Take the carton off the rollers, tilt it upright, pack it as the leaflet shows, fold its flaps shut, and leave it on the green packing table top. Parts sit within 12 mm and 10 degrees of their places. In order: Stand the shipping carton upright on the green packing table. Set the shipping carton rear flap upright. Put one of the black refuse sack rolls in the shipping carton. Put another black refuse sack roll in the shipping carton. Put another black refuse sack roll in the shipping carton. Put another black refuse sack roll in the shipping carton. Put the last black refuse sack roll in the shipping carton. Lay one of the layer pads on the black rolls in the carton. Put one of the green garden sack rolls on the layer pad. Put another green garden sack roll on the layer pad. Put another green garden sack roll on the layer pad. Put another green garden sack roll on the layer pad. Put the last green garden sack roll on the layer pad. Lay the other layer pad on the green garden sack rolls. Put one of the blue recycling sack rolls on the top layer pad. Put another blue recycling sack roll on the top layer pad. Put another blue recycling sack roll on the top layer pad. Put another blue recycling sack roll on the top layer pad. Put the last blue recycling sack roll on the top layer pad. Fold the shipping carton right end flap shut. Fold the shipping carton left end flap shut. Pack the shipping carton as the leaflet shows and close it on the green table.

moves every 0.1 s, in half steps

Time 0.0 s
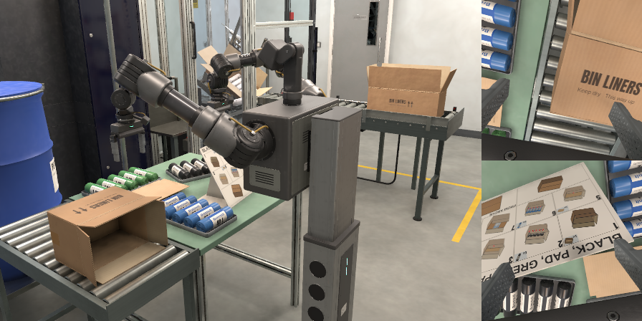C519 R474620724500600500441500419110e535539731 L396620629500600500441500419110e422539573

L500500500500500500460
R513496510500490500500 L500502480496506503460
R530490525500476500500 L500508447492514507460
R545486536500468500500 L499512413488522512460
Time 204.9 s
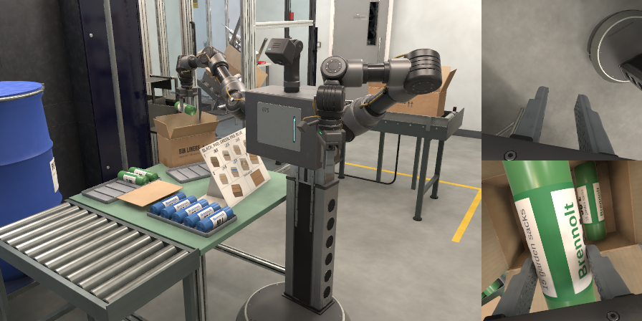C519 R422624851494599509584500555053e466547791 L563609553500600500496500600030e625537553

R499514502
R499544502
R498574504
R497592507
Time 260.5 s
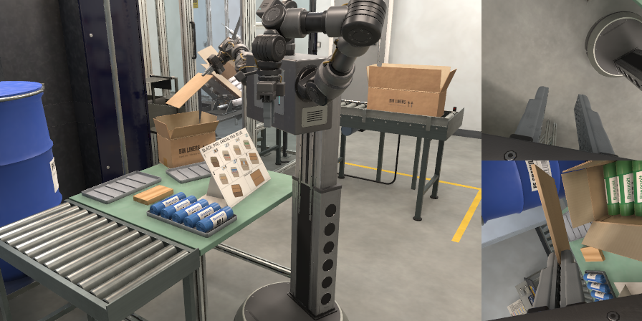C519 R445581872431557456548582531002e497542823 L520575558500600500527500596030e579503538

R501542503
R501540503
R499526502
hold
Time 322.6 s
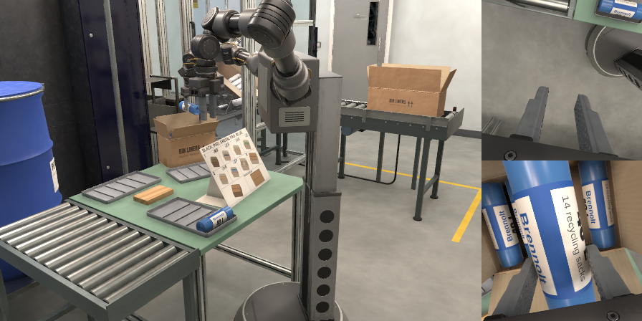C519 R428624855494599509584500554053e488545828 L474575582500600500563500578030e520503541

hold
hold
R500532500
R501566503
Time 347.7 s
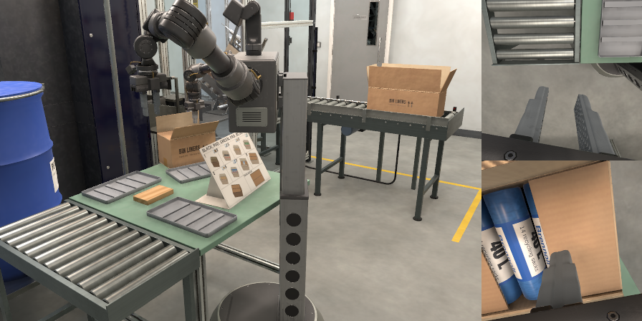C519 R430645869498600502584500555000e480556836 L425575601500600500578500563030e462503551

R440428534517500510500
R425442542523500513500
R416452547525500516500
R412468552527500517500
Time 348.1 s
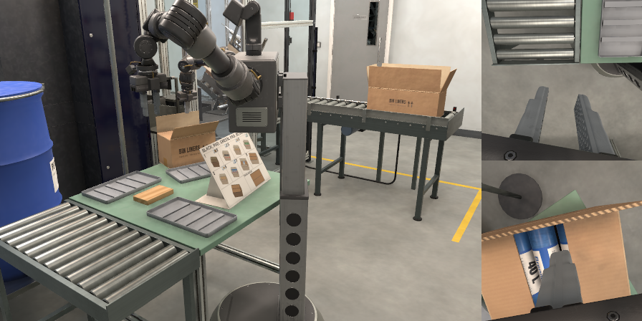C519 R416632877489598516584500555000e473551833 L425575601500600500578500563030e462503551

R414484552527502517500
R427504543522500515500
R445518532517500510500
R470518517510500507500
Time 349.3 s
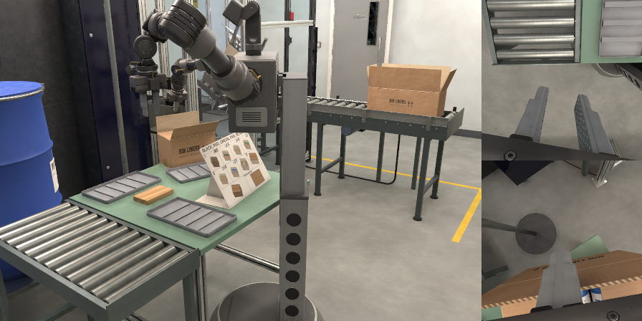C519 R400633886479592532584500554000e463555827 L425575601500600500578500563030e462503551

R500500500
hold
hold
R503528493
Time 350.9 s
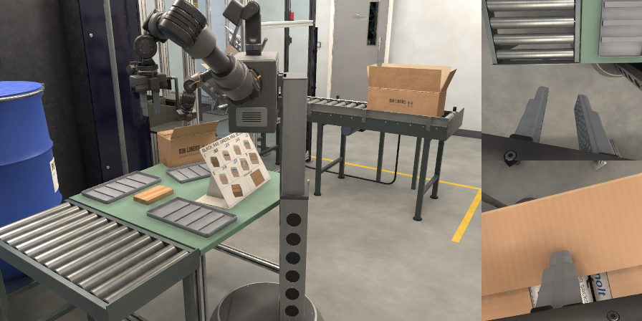C519 R415656863479592532584500554000e482561837 L425575601500600500578500563030e462503551

hold
hold
hold
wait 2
R502498501
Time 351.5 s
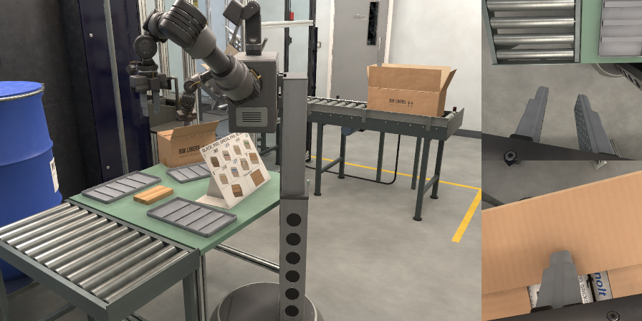C519 R415657863479592532584500554000e482561837 L425575601500600500578500563030e462503551

R502496501
hold
hold
hold
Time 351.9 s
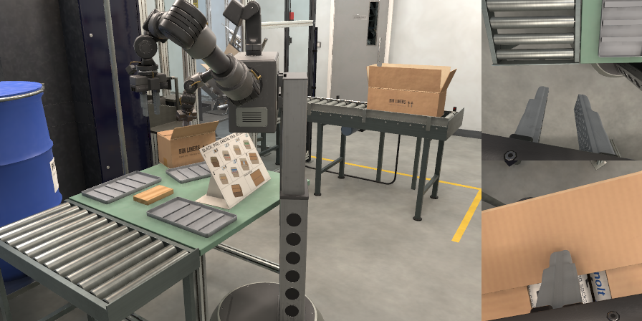C519 R415656863479592532584500554000e482561837 L425575601500600500578500563030e462503551

R500468500
R504436495
R517418473495500496500
R536426446488500492500
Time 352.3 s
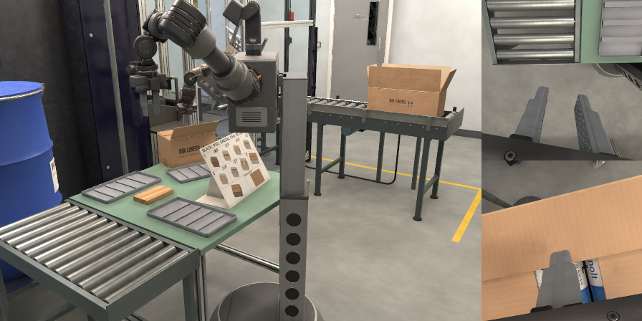C519 R417644860480593531584500554000e486557838 L425575601500600500578500563030e462503551

R551444420482500487500
R562468405478500485500e528480506
R566482396476500485500
R569484395475500484500
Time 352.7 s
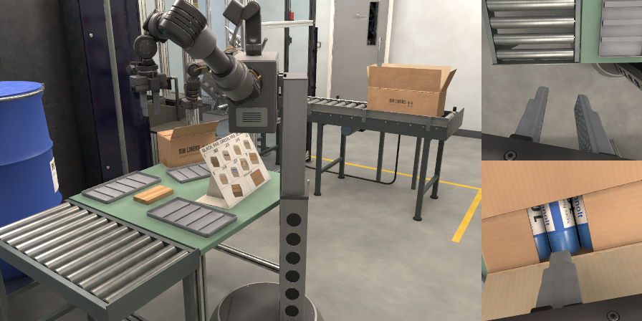C519 R429638841489598517584500554000e493553840 L425575601500600500578500563030e462503551

R570486393475500482500
R568492397475500482500
R555520415480500486500
R536546442485500491500
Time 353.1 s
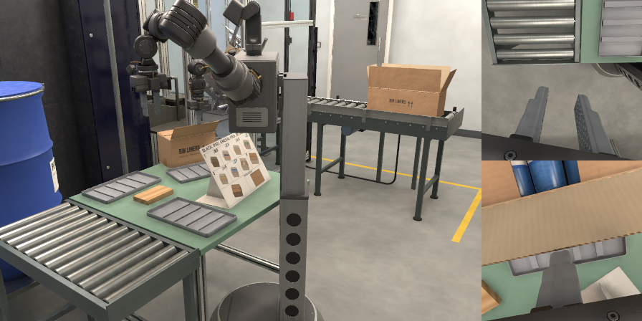C519 R441638823498600503584500554000e496553841 L425575601500600500578500563030e462503551

R506542492492500494500
R478516534
R460490558
R454480569e473484492
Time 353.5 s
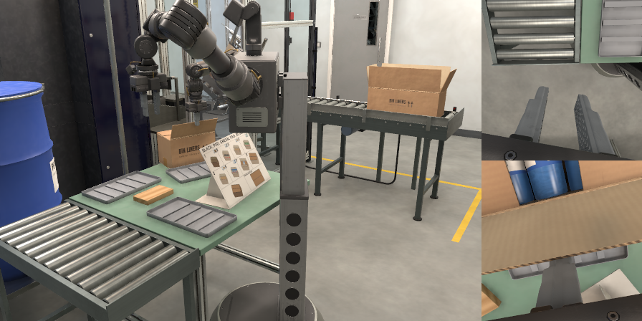C519 R438641828500600500584500554000e494554840 L425575601500600500578500563030e462503551

R453488573
R451496576
R455512574
R457526568
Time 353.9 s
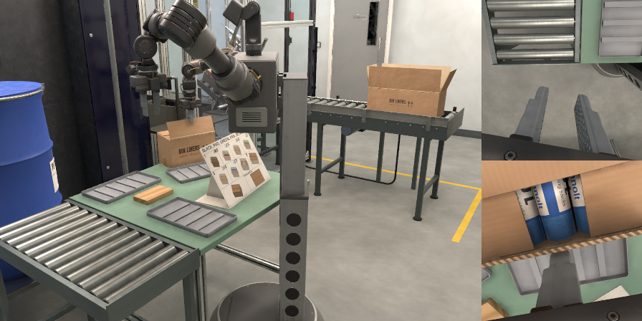C519 R428641844500600500584500554000e486552838 L425575601500600500578500563030e462503551

R461546559
R469560547
R479564532
R486558520
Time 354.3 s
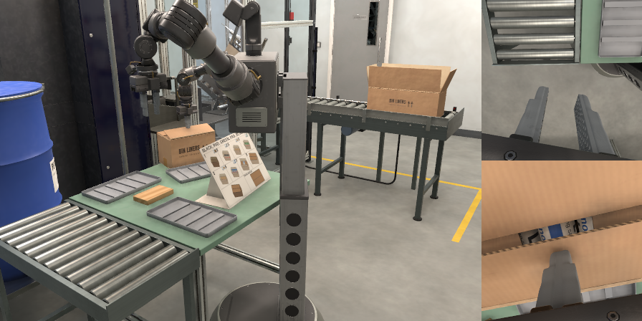C519 R422652853500600500584500554000e475558834 L425575601500600500578500563030e462503551

R495540511
R500524504
R500510500
hold
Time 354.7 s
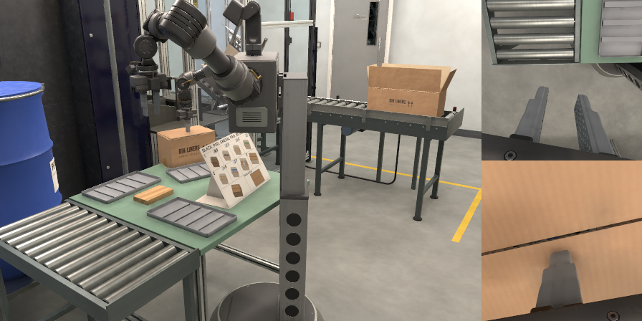C519 R421657854500600500584500554000e473561833 L425575601500600500578500563030e462503551

hold
hold
R500470500
R502440496500500500540
R501420478500500500540
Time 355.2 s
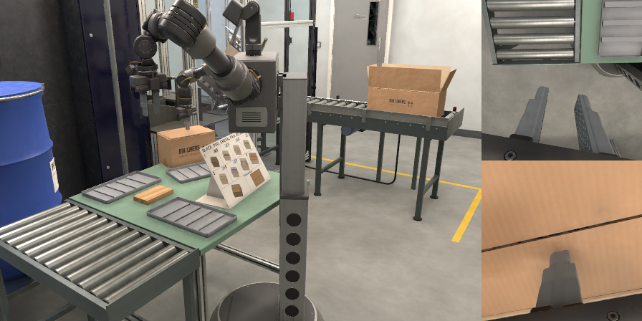C519 R421651854500600500584500554000e474558834 L425575601500600500578500563030e462503551

R503420455500500500540
R501436428500500500540e523464508
R503458409499500497540e514466504
R503474395499500497540e503470499
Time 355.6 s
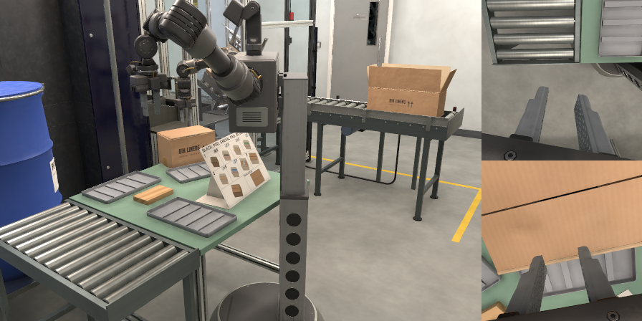C519 R422639841499600501584500554044e479551836 L425575601500600500578500563030e462503551

R503478393498500499540e499476497
R503476393498500499540e492474494
R505476394498500499538e483476490
R505476394e475478486
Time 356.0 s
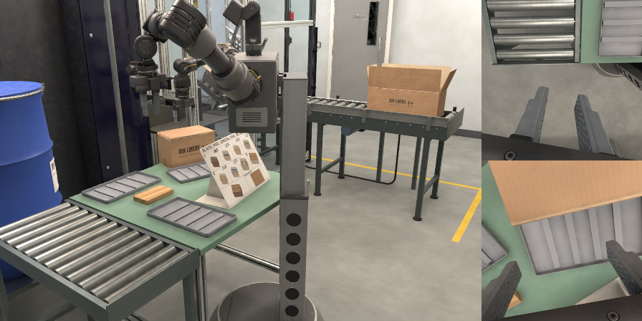C519 R422634820500600501584500554101e478546835 L425575601500600500578500563030e462503551

R503476393e470480484
R501478403e463470476
R502482419e465468475
R502490453
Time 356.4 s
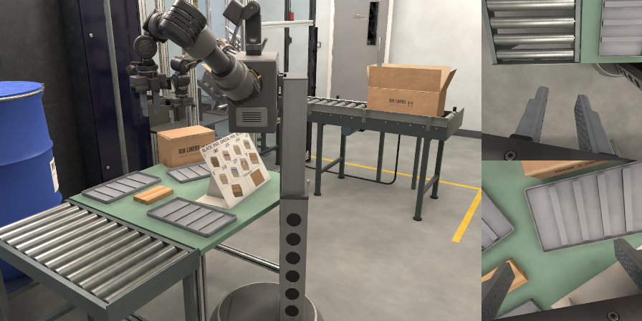C519 R423629801500600501584500554110e471540831 L425575601500600500578500563030e462503551

R502496481
hold
hold
hold
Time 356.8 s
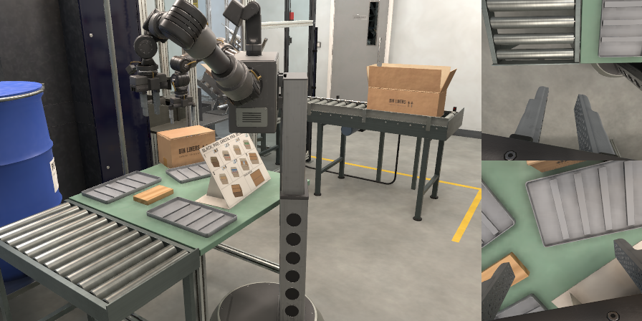C519 R423629799500600500584500554110e471539830 L425575601500600500578500563030e462503551

hold
R499500497
R499500497
R499500497
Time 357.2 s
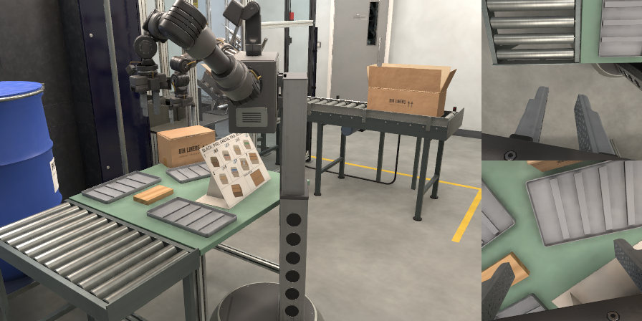C519 R423629799500600500584500554110e470539830 L425575601500600500578500563030e462503551

hold
hold
hold
R500500500 L500500500500500500540
L500500500500500500540
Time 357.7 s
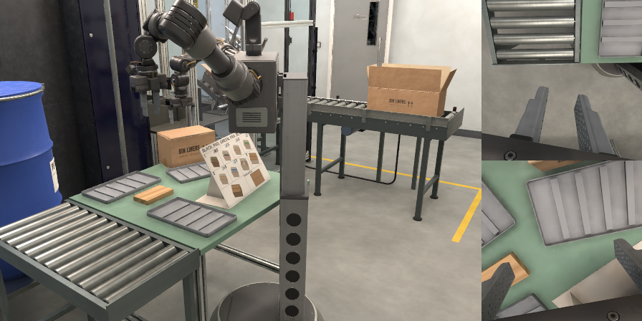C519 R423629799500600500584500554110e470539830 L425575601500600500578500563030e462503551

L500500500500500500540
L500500500500500500540
L500500500500500500540
L500500500500500500540
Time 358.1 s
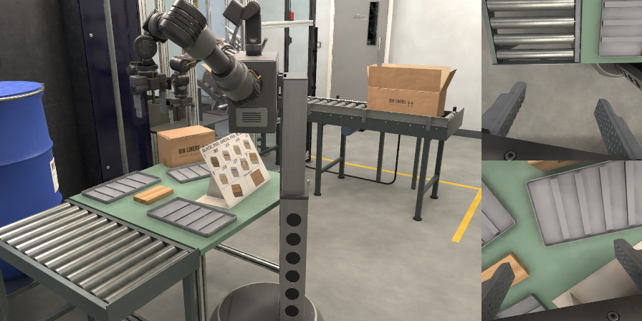C519 R423629799500600500584500554110e470539830 L425575601500600500578500563083e462503551

L500500500500500500534
hold
hold
hold
